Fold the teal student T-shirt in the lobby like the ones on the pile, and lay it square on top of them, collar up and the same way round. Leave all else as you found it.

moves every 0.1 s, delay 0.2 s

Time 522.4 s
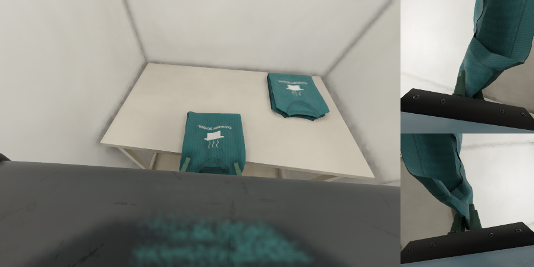C558 R540643302480474594497404473008e596616203 L489642307537471588503595530009e406612262

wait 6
Re495501495
Re488502488
Re483502485
Re481502485
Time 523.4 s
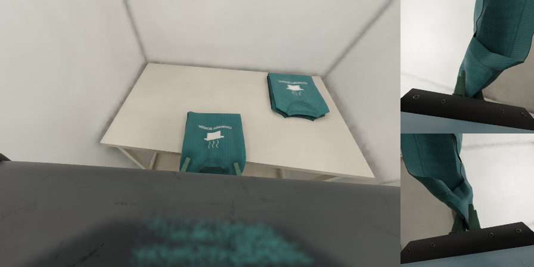C558 R540643302480474594497404473008e594617200 L489642307537471588503595530009e406612262

Re481502485
R500499500e483501487 L500499500
R500494501498499500500e491499488 L500494501497500500500
R500489503495499501500e500496489 L500490502494500501500
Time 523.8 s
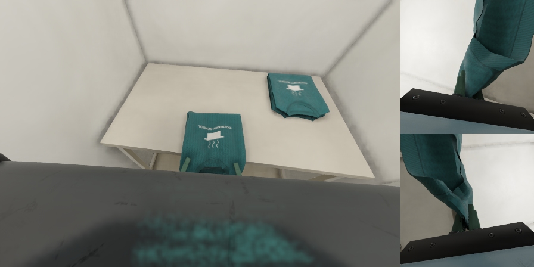C558 R540643302480474594497404473008e586617194 L489642307537471588503595530009e406612262

R501486503493499501500e503494489 L500487503493501501500
R501483504493498500500e502493487 L500483504492501501500
R501481505492498500500e499494486 L500482505490501501500
R500480506491498501500 L501481505490501501500
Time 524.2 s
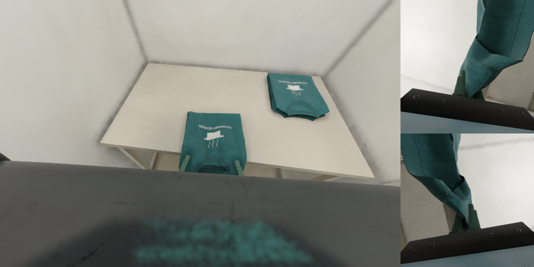C558 R540637304477483596498402482008e586615189 L489636309538481590502598519009e401608264

R500478508492498501500 L501480506491501501500
R501477509493498500500 L500478508492501501500e489488509
R502477511493499501500 L500477511494501501500e490487511
R502477513494499501500 L501477513494501501500e491487510
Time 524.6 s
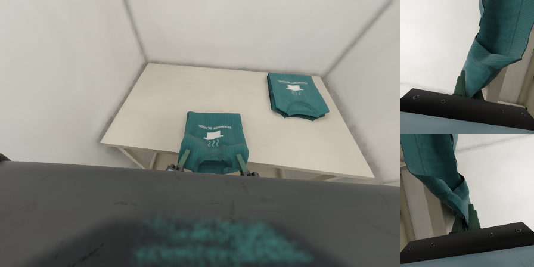C558 R540627307475495597499400494008e582614184 L489627311540495592501600505009e395603266

R501478514494499500500 L501478514494502500500e492487511
R501479515494499500500 L501479515494502500500e493487512
R501481516494499501500 L501480516494501500500e495487511
R501482516495499501500 L502481516495501500500e497487511
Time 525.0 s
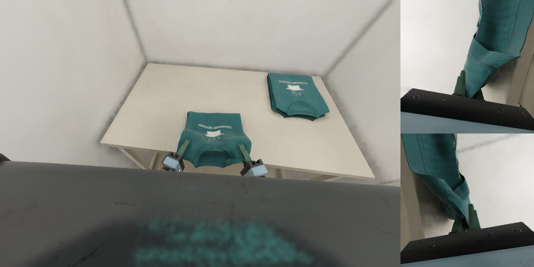C558 R541617313473504596500400504008e567616183 L490617317542504591500600496009e391597271

R502484515495500500500 L502484515495501501500
R502486515495500500500 L501486515495501501500
R501487513496499501500e490507520 L501487513496501500500
R501490511e501506517 L501490511497501500500
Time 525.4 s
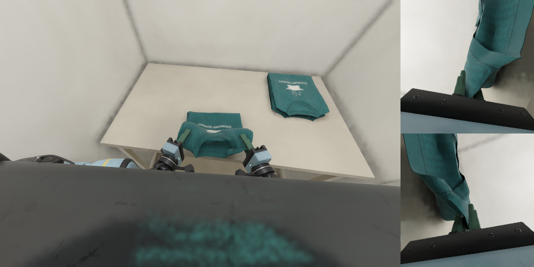C558 R541610320472511595501401511008e554619192 L490610324543511589499599489009e390592276

R501494506499500500500e503504510 L501494507
R500498502
hold
hold
